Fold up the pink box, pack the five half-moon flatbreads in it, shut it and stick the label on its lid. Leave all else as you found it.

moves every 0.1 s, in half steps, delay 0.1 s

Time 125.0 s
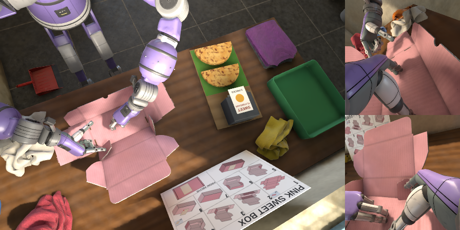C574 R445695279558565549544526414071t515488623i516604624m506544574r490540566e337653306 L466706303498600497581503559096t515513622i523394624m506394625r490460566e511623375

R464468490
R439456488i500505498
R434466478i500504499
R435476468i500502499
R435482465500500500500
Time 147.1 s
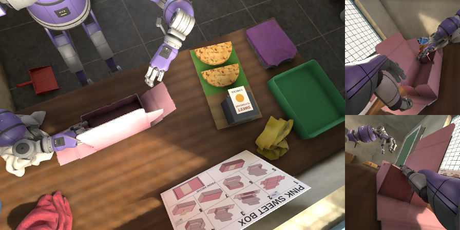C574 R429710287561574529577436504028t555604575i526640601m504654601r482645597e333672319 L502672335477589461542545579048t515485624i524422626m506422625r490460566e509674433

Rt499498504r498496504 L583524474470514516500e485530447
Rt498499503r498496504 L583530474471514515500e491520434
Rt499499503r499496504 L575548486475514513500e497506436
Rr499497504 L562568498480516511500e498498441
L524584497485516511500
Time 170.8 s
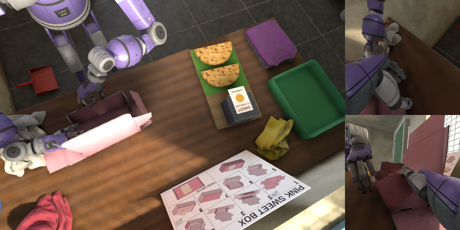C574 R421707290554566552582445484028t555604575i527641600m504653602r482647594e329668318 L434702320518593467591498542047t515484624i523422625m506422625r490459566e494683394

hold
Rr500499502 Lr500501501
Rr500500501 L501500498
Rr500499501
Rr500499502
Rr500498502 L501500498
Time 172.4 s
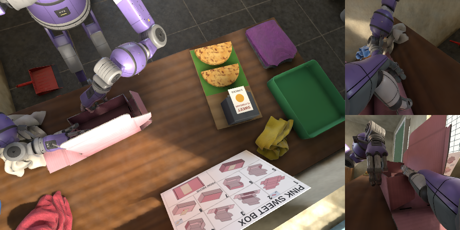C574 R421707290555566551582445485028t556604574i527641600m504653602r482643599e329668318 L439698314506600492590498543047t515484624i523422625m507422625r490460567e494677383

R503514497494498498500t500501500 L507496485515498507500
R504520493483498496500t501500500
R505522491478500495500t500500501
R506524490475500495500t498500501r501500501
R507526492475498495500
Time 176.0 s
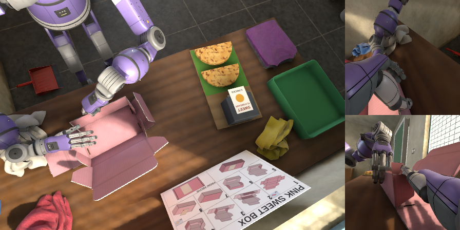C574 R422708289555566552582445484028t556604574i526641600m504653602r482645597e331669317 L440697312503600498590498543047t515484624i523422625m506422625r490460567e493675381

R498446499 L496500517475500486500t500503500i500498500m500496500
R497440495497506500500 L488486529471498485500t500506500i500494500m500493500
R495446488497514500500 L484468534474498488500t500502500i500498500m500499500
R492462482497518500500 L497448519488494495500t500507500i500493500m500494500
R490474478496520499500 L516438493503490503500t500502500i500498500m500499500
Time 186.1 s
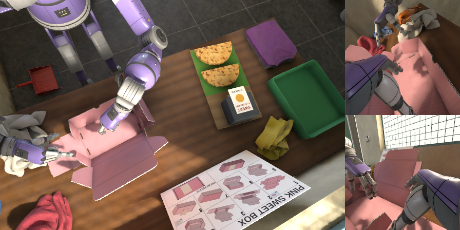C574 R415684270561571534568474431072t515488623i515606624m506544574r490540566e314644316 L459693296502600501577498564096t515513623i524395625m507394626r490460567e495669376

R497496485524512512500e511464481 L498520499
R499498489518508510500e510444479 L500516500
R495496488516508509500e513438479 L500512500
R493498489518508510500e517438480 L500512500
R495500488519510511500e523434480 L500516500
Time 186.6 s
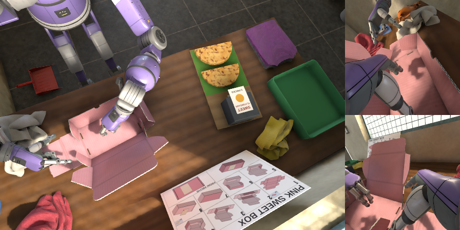C574 R414683267558569543562496422072t515488623i515606624m506544574r490540566e317630311 L459698296502600501577498564096t515513623i524395625m507394626r490460567e494671377

R495500485521512513500e530432478 L500518500
R494502482525514514500e538434477 L500520500e499502502
R496506480527514515500e549436476 L497522500e500506506
R504532483522512514500e553466475 L497524500
R518562489515508510500e550508472 L498524499
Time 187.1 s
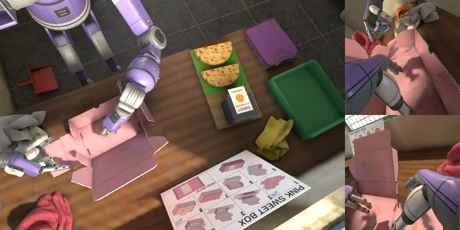C574 R413684263556565551552521417072t515488623i515606624m506544574r490540566e328615305 L458703296502600501577498564096t515513623i524395625m507394626r490460567e493673378

R523560501509504505500e537522479 L498530499
R522530511 L500540500
R521502528 L503542505
R519486545
R529486546 L502536504m499499502
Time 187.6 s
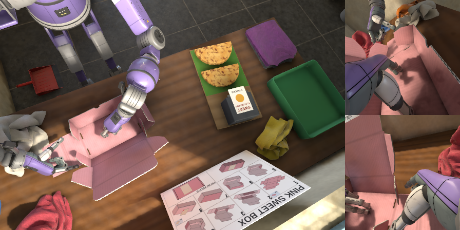C574 R419692267556564553549527417072t515488623i515606624m506544574r490540566e332616303 L458707295500600497577502564096t515513623i524395625m507394624r490460567e493675380

R546490539
R560498528 Lm498498503
R565508513i501500500 Lt501499500
R563520494 Li500498499m498497503
R553530475e562520480 Lt501498501m498497503
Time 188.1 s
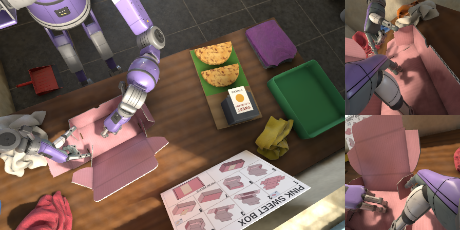C574 R432691275556564553549527417071t515488623i515605624m506544574r490540566e343613299 L458706295500600496577503564096t514513623i524395625m507395624r490460567e493675380

R510508479496500499500e515506495 Li500499500
R456470496487500497500
R425456499477500496500 Lm497496502
R438470492474498499500
R472488489 L500538503511498493500
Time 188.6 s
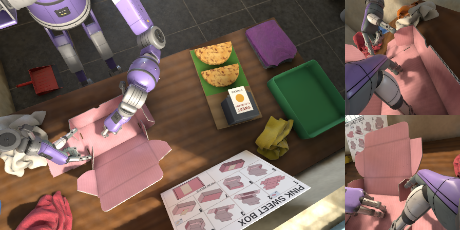C574 R426688272557569545549515414071t515488623i515605624m506544574r490540566e333610303 L458706296499600496577503564096t514512623i524395624m507395625r490460567e493675380

R494500492497498500500 Lt502499501
hold
Lm497495502
hold
Lt503499501
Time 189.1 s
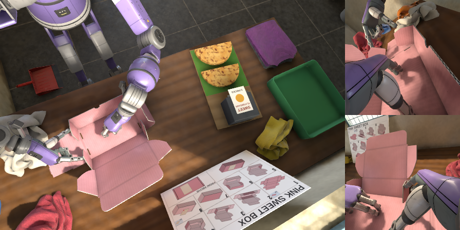C574 R424687272556571543550512414071t515488623i515606624m506544574r490540566e332611304 L458706296499600496577503564096t514512623i524394624m507395626r490460567e493675381

Lm497495501
R502504494
R504504493 Lm497494500
hold
hold
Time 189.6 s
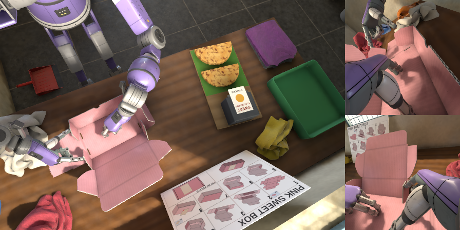C574 R425687271556571543550512414071t515488623i515606624m506544574r490540566e332611304 L458706296499600496577503564096t515512623i524394624m507394625r490460567e493675381

L500538503
Lm496494501
hold
Lt503499500
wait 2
Lt504499501
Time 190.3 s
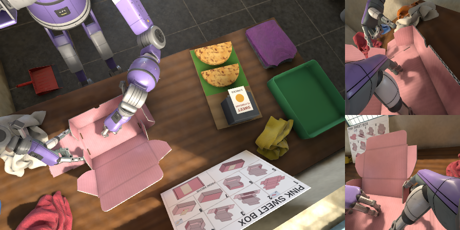C574 R425687271556571543550512414071t515488623i515606624m506544574r490540566e332611304 L458706296499600496577503564096t515512623i524394624m506394625r490460567e493675381

hold
Lm496493500
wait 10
Lt504500500
hold
hold
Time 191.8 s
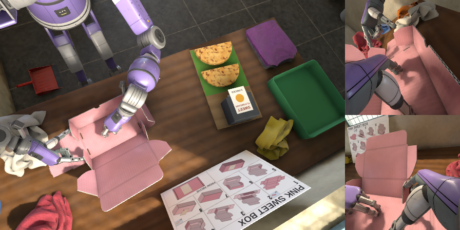C574 R425687271556571543550512414071t515488623i515606624m506544574r490540566e332611304 L458706296499600496577503564096t515512623i524394624m506394625r490460567e493675380

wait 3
Lm496493501
Lt505500500
hold
Lt504500500
hold
hold
Lm495493501
hold
hold
Lt504499499
hold
Lt505499500m496493500
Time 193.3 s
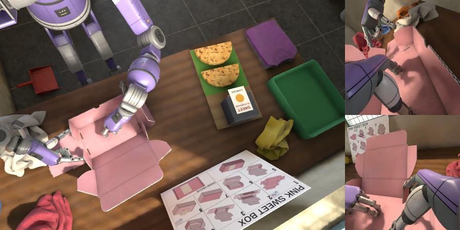C574 R425687271556571543550512414071t515488623i515606624m506544574r490540566e332611304 L458706296499600496577504564096t516512622i524394624m506394626r490460567e493675381

Lt500498500
Lt502497501
Lt499497501
Lt500497501
Lt498497501
Lt503497501
Lt502497501
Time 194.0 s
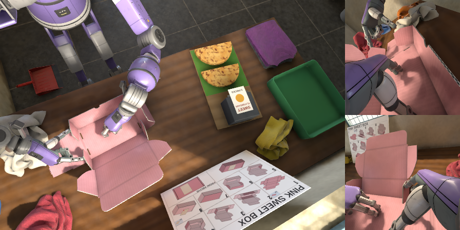C574 R425687271556571543550512414071t515488623i515606624m506544574r490540566e332611304 L459707296499600496577503564096t516511622i524394624m506393625r490460567e493675381

Lt498497501
Lt502497501m496494500
Lt502497501
Lt499497500
Lt503497501m496495501
Lt502497501
Lt501497501
Lt498497501
Lt502497501
hold
Lt502497501
Lt498496501m497495502
Lt502497501
Lt502497501m497496502
Lt501497501
Lt503497501
Lt502497501
Lt500497501
Lt502497501m496496501
hold
Lt500497501
Lt503497501
Lt502497501
Lt500497501
Lt503497501
Lt502497501
Lt501497501
Lt503497501m497496500
Lt502497501
Lt501497501
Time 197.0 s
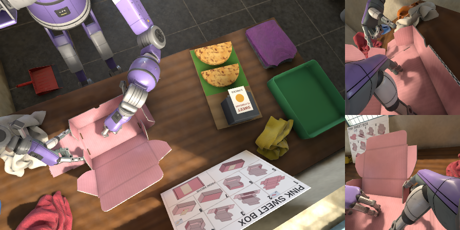C574 R425687271556571543550512414071t515488623i515606624m506544574r490540566e332611304 L458707296499600496577503564096t517511622i524394624m506393625r490460567e493675381

Lt503497501m497497501
R498500493 Lt502497501
R484478473 Lt501497501
R468454449500498500500 Lt503497501m497497502
R468454451494490500500 Lt502497501
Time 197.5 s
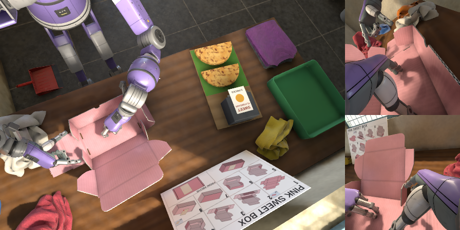C574 R421682266556571543550512414071t515488623i515606624m506544574r490540566e331609305 L458707296499600496577503564096t517512622i524394624m506393624r490460567e493675380

R476466464487482500500 Lt501497501
R487482478486476498500
R493494489483472498500
R498498493481470497500 Lm497497502
R500500494481470497500
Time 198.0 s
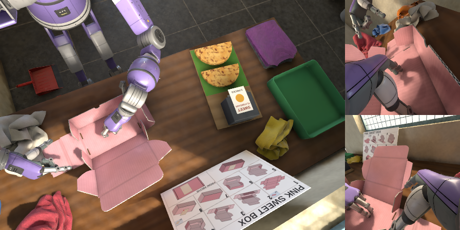C574 R417676262547577543569499427071t515488623i515606624m506544574r490540566e329612305 L458706296499600496577503564096t516512622i524394624m506393625r490460567e493675381

R503502497481472497500
R501502498481472494500 Lm497497502
R501502498481474492500
R501504498479474490500
R502506501479476487500 Lm497497502
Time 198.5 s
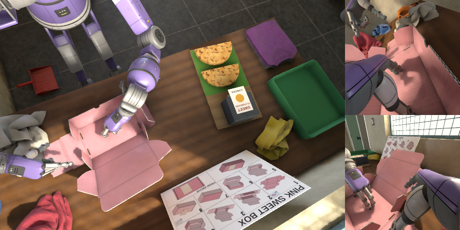C574 R417676262541582539584483449071t515488623i515606624m506544574r490540566e329618304 L458706296499600496577504564096t516512622i524394624m506394625r490460567e493675381

R502506501479478485500
R499508502480480483500
R500508503482480482500
R500510506483480477500
R500510506482484474500
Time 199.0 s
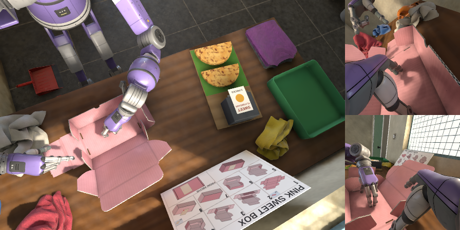C574 R417677264548582532587460472071t515488623i515606624m506544574r490540566e328625304 L458706296499600496577504564096t516512622i524394624m506393625r490460567e493675381

R499510504482486474500
R499510504484486476500
R500508500490492484500
hold
hold
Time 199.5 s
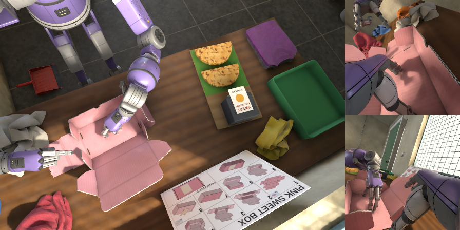C574 R417678265559576527581443485071t515488623i515606624m506544574r490540566e327631305 L458706296499600496577504564096t516512622i524394624m506394625r490460567e493675381

R501504496500500500500
hold
hold
hold
hold
hold
hold
hold
hold
Lm497497501
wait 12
Lm497498502
hold
hold
Rt505503501i500501500m500500501
Rt534524501i502511495m500499515r500499506
Rt557554489i506526485m498529545r499506531
Rt554580469i509534476m498582544r495546553
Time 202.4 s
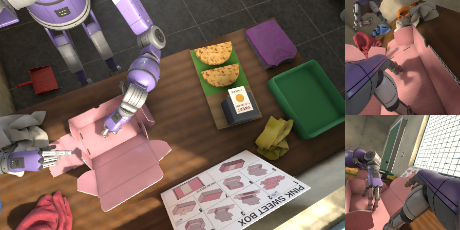C574 R417678265559576527581443486056t548509624i517615620m505544594r490539576e327631305 L458706296499600496577504564096t516512622i524394624m506393625r490460567e493675381

Rt517589453i509527479m499602515r493598529
Rt486568461i506513488m501578487r494592504
Ri503504495
Rt484514493i501505494m500511491r500516489
Rt492505498m500507494r500508493
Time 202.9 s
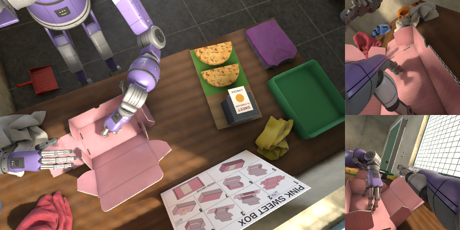C574 R417678265559576527581443486026t559602575i526638603m505648607r483638604e327631305 L458706296499600496577504564096t516512622i524394624m506393625r490460567e493675381

Rm500505495r500506494
Rt501500500m500503497
Rt501499500
Rr500501499
Rt499501500
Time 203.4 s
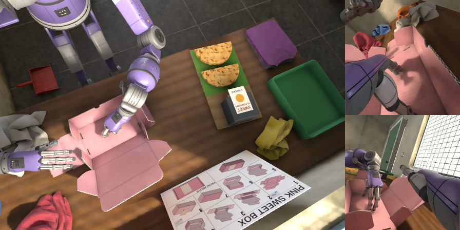C574 R417678265559576527581443486030t558603574i526641601m504654602r483644598e327631305 L458706296499600496577504564096t516512622i524394624m506393625r490460567e493675381

R506514500501496498500t498501500 L502538501
R519544506505492497500t498501500 L502544501512498492500
R532570509507488495500 L501548498515498492500
R536578510507484495500t499500500 L503552500
R536574502510484498500 L504558501516498490500
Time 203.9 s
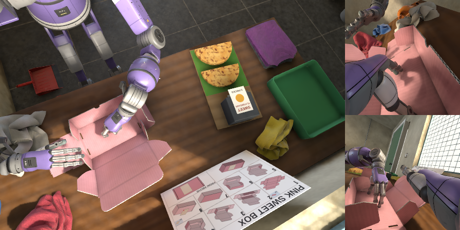C574 R423690268558573535580441491028t556604574i526641601m504654602r483645597e336640302 L458707295498600496577504564096t517512622i524394624m507394625r490460567e493675380

R537564487516484500500 L504560501519498490500t502496501
R537558482516484503500 L504564501t500496501
R489484498494506500500 L502504494500500500500t501493502i500503501m495502503
Lt499492502
Lt499493502m498504501
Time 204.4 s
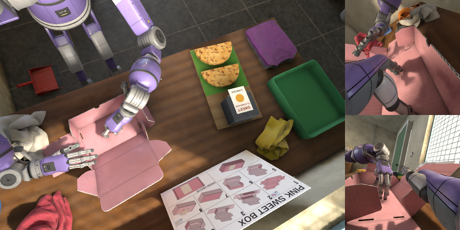C574 R425695267557572540580441492028t555604574i526641600m504654602r483645597e342643300 L459706294497600495577506564096t519511622i524397625m503395627r490460567e493675380

R497494503 Lt498494502m502502499
Lm502502498
R504508498503498500500 L499510502504500498500t501496501m503503498
R513518498506494500500 L497516503504500498500m503502499
R522528495507492501500 L499520504507500498500t501496501m503502500
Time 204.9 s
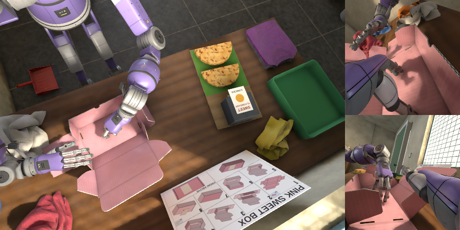C574 R426696268557571542580441492028t555604574i526641600m504654602r483645597e345645300 L459706294499600497576503564096t517509623i524397625m505397624r490460567e493674379

R527532497509492502500 L498524506507500498500t502496501
R521534497507494501500 L495526509507502498500t501496501m503503501
R510534498 L497528510507502498500m503503502
R499528504 Lt502496501
R490512515 Lm504504503
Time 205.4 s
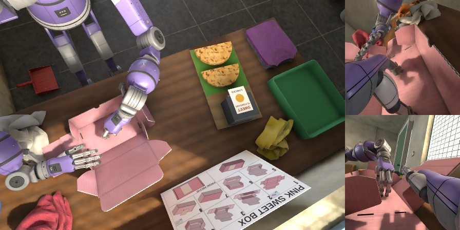C574 R430704268554569548581441493028t555604574i526641600m504654602r483645597e356652300 L459706295499600498576502565096t517509623i524397625m505396624r490460567e493674379

R483502523m500499501 Lt504496501m505504503
R481500528m500499500 Lt505496501
R481502531 L496528507t502496500
R481506531m500501499 Lt501496500m505505502
R481510531 Lm505506502
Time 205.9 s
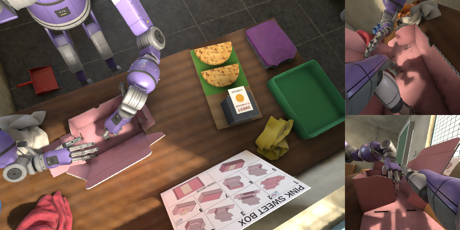C574 R425704276554570547581441493028t555604574i526641600m504653602r483645597e344649302 L459706295499600498576502565096t518509623i524397625m505396625r490460567e493674379

R482514530 Lt503496501m505506503
R486516522i500499500r499499502
R492518512 Lt501496501m505507503
R497516503
Ri501505494r498497504 Lt500495501
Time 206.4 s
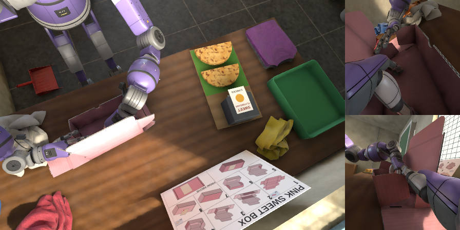C574 R422707281555569546580441494027t555604574i526638604m504654602r484648594e339649303 L459706295499600497576503565096t518510623i524397625m506396626r490460567e493674379

Rt502500500r497496505
R500510500r496495505
Rt499500500r496495505 Lm504507502
Rt499500500r496496504 Lt500495501
Rt499500501 L496520507t500497501i500498500m504505502
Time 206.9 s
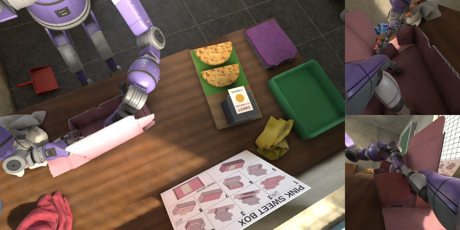C574 R422707281555570546580441494028t555604574i527641601m504654602r483645597e338649303 L459706295499600497576503565096t517510623i524397625m507396626r490460567e493675379

Rt499500501r497498502 L495502506t500498500i500497499m504503501
L493484505m504502501
Rt499500501r496497503 L495464503t499503500
L492446501504502498500t498500501i500503500m498502499
Rr496497503 L483430501503506500500m496500499
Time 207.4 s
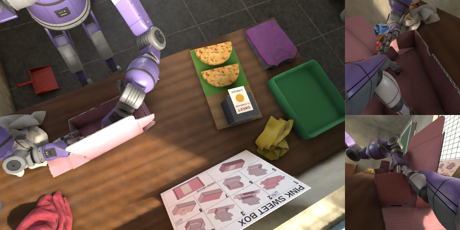C574 R422707281555569546580441494028t555604574i527641601m504654602r482644597e338649303 L457699296500600501577499564096t516510623i524397625m510399626r490460567e493671377

Rt501499500 L474424509500510500500t499494501i500504500m496501499
Rr497497503 L467428520497512497500i500500499m498503499
Rr497497504 L460450537492514493500t500494500i501503498
Rt500500501 L453484555487514491500t500495500i501504498m500505500
Rr497497503 L447508568481514489500t500495500m500506500
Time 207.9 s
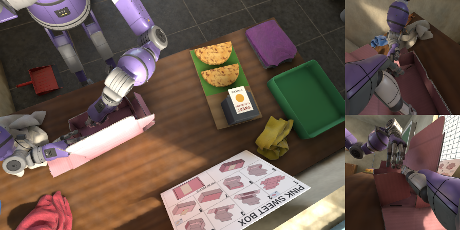C574 R422707281555569546580440494028t556604574i527641600m504654602r482644598e338649303 L447684304505600494583499555081t515501624i524407626m506403625r490460567e495669376

Rr497498502 L446516572479514487500t500495500i500501499
Rt500500501 L450522565481512489500t500491500i500505500m500509500
Rt501500500 L456534549484512491500t500495500i500506500m500510500
Rt502499500 L470550522488510492500t500492500i500510500
Rt501500500 L488566487t500499500i500506500m500502500
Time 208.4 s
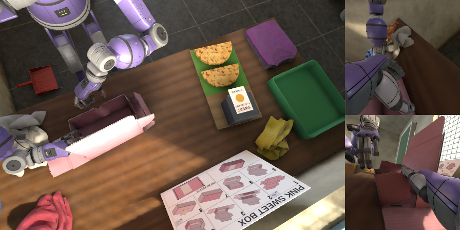C574 R422707281555569546580440494028t556604574i527641600m504654602r482645597e338649303 L435692318513596476589499546063t515493624i524414625m506416625r490460567e495678387

Rr498498502 L503558466503500500500t500490500m500503500r500499498
Rt499500500 L512526465510500506500t500499500i500502500m500502500r500499499
Rt500499500 L515500473518500510500t500496500i500504500m500505500
Rt498500500 L515490476521500510500t500497500i500502500m500502500
Rr497498503 L515490476522500511500t501481497i499509499m500509498r500500498
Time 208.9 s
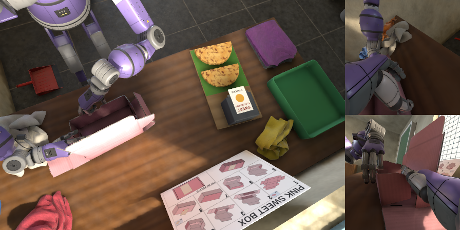C574 R422707281555570546580441494029t556603574i527641600m504654602r482645597e338649303 L437698311508599486589499545052t515487624i524421625m507420625r490459566e492677383

Rt499501500 L514492478524500512500t502467492i498516497m499515496r500500497
R503512497499498502500 L511494481519498511500t502470492i499516497m499516496
R504520495487500500500 Lt499513502i501494501m500495502r500500502
R505526494479500497500r497497504 Lm500488504
R505528491477500496500 L498500499500500500500i501488502m500485504
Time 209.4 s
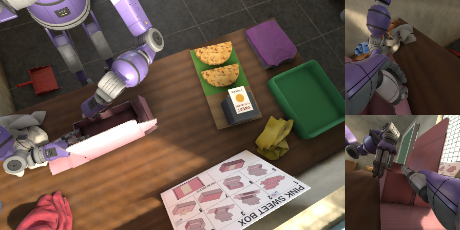C574 R423709280557573538578438501028t555604574i527641600m504654602r482647595e338650304 L439697308501600499589499545034t516474623i524426625m506425625r490459565e491675378

R504526493481500497500e508506499 Lm500491501
R501522498492500501500 L501502498
R502520501r499494507 Lm500502499
Lm500505499
Rt502498503
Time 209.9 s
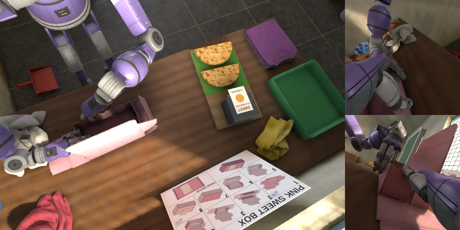C574 R423710278560574531576436507027t554606572i527641600m504654602r481646596e338650304 L439697308501600499589499545048t515484624i524422625m506420625r490459566e491674378

Rr500495506
Rt503497503r500494506
Rt502497503i500499500 L500500497
Rt503497503
Rt504496504r499496504
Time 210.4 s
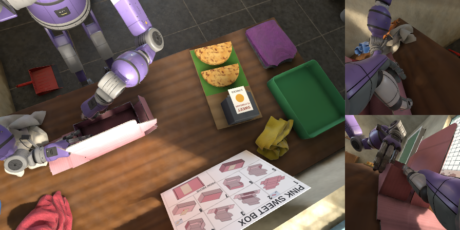C574 R423710278559574531576436507026t553605573i526638603m504654602r483643599e339650304 L439697308501600499589499545047t515484624i524422625m506422625r490459566e491674378

Rt503496504i500505494r499497503
Rt504496504r498498503
Rt503497504r498498502
Rt505496504 L503502500498500499500t500503500i500497500m500497500
Rt504497503r498497503 L507500514490504494500t500505500i500496500m500496500
